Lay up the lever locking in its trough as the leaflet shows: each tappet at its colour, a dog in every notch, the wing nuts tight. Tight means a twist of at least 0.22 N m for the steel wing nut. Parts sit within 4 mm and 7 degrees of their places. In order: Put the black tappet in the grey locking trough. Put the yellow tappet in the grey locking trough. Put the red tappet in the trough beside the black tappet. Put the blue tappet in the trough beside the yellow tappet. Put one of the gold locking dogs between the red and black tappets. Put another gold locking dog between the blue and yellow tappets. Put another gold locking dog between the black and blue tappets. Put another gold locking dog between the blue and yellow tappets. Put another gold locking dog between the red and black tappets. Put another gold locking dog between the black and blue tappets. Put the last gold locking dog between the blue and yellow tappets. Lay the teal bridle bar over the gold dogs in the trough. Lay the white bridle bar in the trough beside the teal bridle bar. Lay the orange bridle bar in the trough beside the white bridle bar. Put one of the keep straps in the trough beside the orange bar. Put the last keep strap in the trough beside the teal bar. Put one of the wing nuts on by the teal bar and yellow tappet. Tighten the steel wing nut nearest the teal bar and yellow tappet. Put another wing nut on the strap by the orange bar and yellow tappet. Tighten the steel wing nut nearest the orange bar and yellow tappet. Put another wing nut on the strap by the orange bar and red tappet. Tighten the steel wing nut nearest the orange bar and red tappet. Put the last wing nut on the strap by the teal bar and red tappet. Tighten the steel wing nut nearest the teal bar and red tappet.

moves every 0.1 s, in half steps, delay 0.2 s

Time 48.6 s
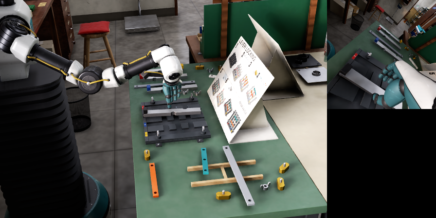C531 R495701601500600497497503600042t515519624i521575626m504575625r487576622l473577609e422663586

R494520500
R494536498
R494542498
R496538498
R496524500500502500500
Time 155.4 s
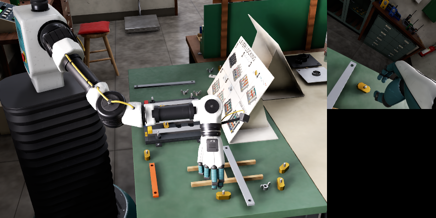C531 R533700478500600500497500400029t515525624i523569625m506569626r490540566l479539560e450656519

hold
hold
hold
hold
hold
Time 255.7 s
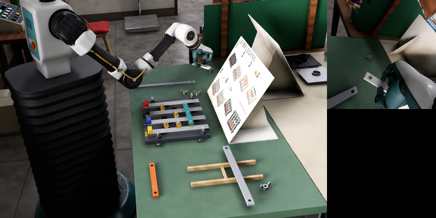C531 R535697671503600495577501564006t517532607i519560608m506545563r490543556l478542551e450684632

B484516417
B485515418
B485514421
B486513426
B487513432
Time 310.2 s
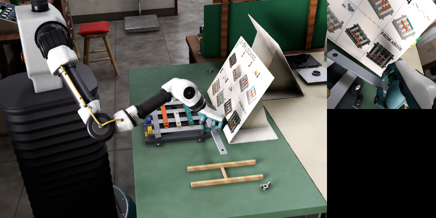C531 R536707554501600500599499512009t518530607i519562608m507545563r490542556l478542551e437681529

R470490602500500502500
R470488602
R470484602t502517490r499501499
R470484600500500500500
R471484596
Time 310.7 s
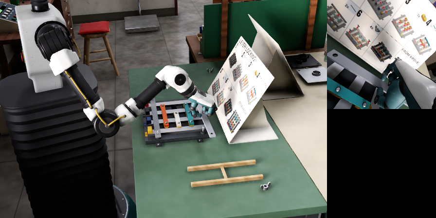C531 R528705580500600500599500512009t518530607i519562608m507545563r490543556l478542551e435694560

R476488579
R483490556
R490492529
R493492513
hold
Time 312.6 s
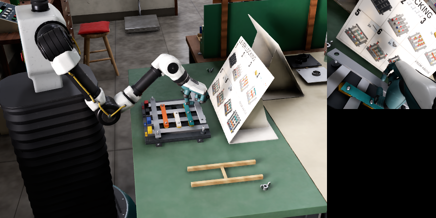C531 R524703597499600500599501512009t519530607i519562608m507545563r489543556l478542551e434695580

R496508501
R498508502
R498506502
R498504502
R496500501
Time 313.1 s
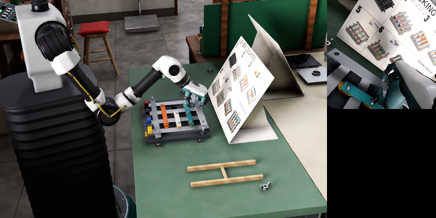C531 R524706597499600500599501513009t519530607i519562608m507545563r489543556l478542551e433695580

R496498501
R498498498
R500498498
R502498500
R499500504
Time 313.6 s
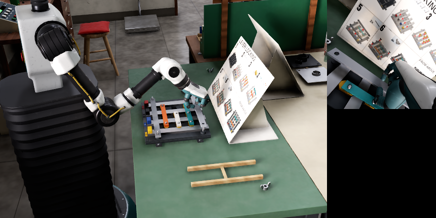C531 R524708597499600500599501513009t519530607i519562608m507545563r489543556l478542551e432696580

R497502504
R496504501
R496502501
R496502501
R496500501
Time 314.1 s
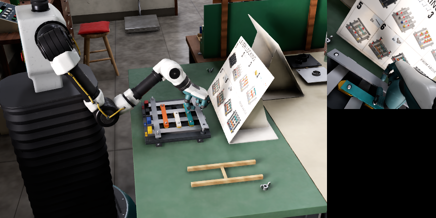C531 R525709596499600500599501513009t518530607i519562608m507545563r489543556l478542551e431696579

R496502501
R498502500502500500500
R498506500504500501500
R498494502500500500500
R498494502
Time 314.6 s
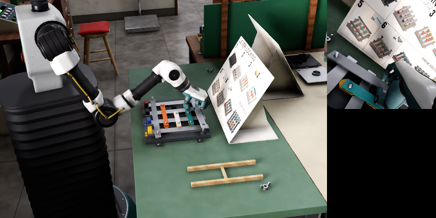C531 R524711596499600501599501513009t518530607i519562608m507545563r489543556l478542551e431696578

hold
hold
hold
hold
hold
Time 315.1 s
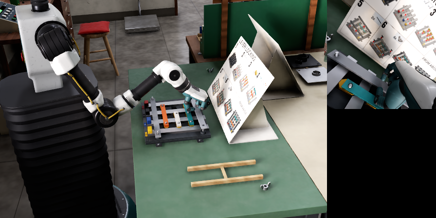C531 R524711596499600500599501513009t519530607i519562608m507545563r489543556l478542551e431696579

R498496500502500500500
R498500500
R498502502
R498502502
R498502502
R498504502
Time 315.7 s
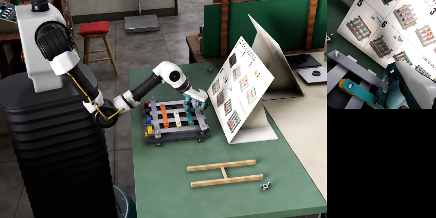C531 R524712596498600501599501513009t519530607i519562608m507545563r489543556l478542551e430697578

hold
hold
R498494502
hold
hold
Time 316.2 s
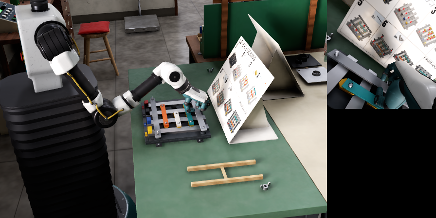C531 R524712596498600501599501513008t519530607i519562608m507545563r489543556l478542551e430697578

hold
R498498502t501516492i502483490
Rt500508496i500492496
R498502500t500499500i501500500
Rt501497500i501502500
R498504500t500495500i500505500
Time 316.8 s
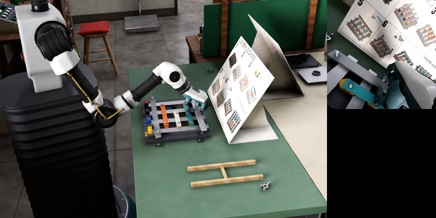C531 R524712597498600501599501513009t518530607i518562609m507545563r489543556l478542551e430697578

Rt499491500i499509499m500499504r500499502l500499501
Rt498491501i498507499m500499506r500498506l501498505
Rt498491501r500499504l501497505
Rt498493500m499500506r501497504l500499504
Rm499500506r501498504l500500503
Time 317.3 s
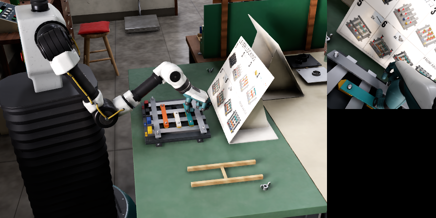C531 R525712596499600501599501512018t518525606i518570608m507544566r490542558l478541552e431696578

R494504499t498496501i500499500l500500503
R494502499r500500502
R494500501r499501502l501499502
R494494501
R494484501t499498500
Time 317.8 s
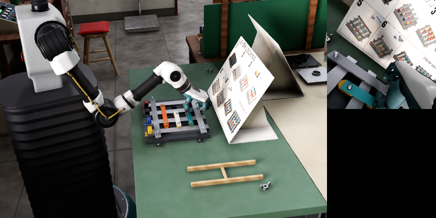C531 R525712597498600501599502512022t517520606i517570608m506544574r491539564l478540558e431696578

R496456499t499500500r500500501
R498426502500500498500t501504500
R498428502
R497460504498500498500
Rt501502500
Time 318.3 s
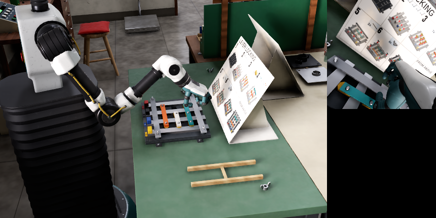C531 R524703596499600501599501512021t516521607i517570608m506544574r490540566l479539559e433695579

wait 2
Ri500501501
Rt500497506i499506508m500500507
Rt501486515i501518516m499505526
Rt500474516i503528515m499530545
Rt500470510i504525508m500555543
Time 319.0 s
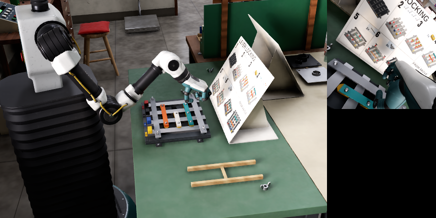C531 R524700597500600501599500512020t517523608i517572610m506544575r490540566l479539559e435694580

Rt500478503i506517501m501553525
Rt498489500m502537507
Rt498495499m501516499
Rm500507500
hold
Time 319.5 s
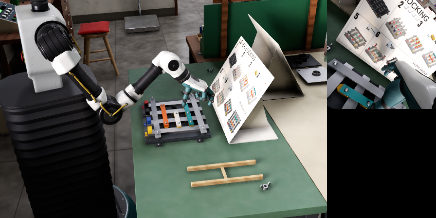C531 R524700597500600501599500512096t517489624i522605624m506600626r490540566l479539559e435694580

Rm500501500
R498498508500494500500t499514501i500488501m500490500
R499498526500478500500t499517502i500486501m500488500
R502500549500460500500t500516501i500487500m500488500
R504502570500444500500t500512500i501489500m500488500
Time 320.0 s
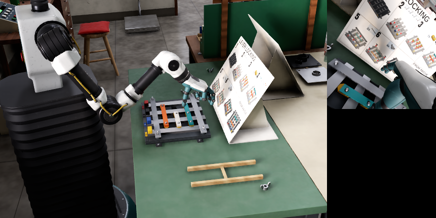C531 R525701598499600501598500518084t515498624i523595626m506599625r490540566l479539559e435694581

R504504584500434500500t500512500i501488500m500488500
R502504590502430500500t500514500i500488500m500488500
R502504592502428500500t500512500i500488500m500488500
R504504591502428500500t500510500i500488500m500488500
R504504591500428498500t500503500i500495500m500488500
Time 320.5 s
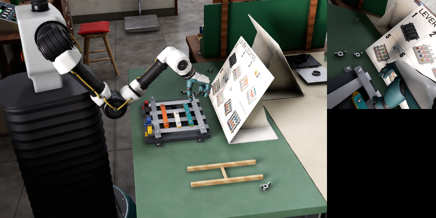C531 R526702615499600500580501560051t515516625i524579625m506583626r490540566l479539559e439691586

R505506589500430498500t500502500i500495500m500495500
R502506590500430498500t500500499i500499500
R502506590502428500500t501510498i499493499m500496498r500501499l500500499
R504504582502434500500t500502499i500498499m500498499r500501500l500500501
R504502564502448500500t501512498i499494499m500493498r500501498l500500499
